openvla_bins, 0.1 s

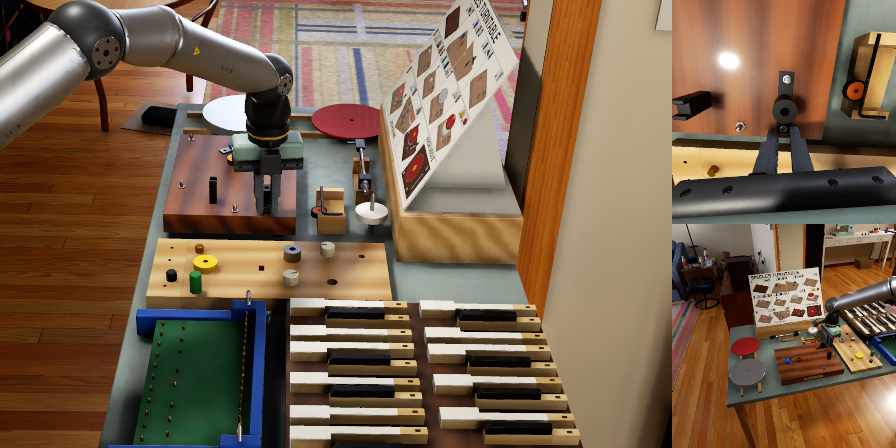R -114 -33 1695, -4 86 51, 98 -5 18, 13. Base. Camera 1673, 5 -86 -51

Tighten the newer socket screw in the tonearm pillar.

129 128 129 130 90 105 29 128 128 128
